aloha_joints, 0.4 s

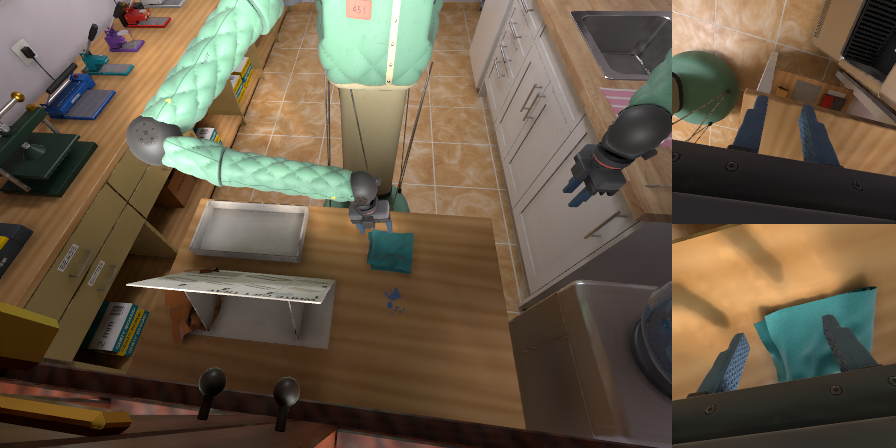R joints 70 31 -107 119 60 -61 96, 526 45 37, 0 25 -97, 4 97 25, 75. L joints 25 92 -40 129 82 -76 -49, 507 514 228, 0 0 -100, 100 4 0, 33. Torso joints 822. Base. Camera 1025 19 868, -52 -10 -85, -11 99 -5
[0.432, 1.613, -0.703, 2.249, 1.424, -1.333, -0.863, 0.30, 1.229, 0.543, -1.860, 2.075, 1.053, -1.071, 1.681, 0.69, 0.822, 0.000, 0.000, 0.000]

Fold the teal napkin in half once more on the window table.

[0.432, 1.612, -0.703, 2.248, 1.424, -1.333, -0.863, 0.30, 1.209, 0.543, -1.865, 2.064, 1.028, -1.058, 1.681, 0.69, 0.822, 0.000, 0.000, 0.000]
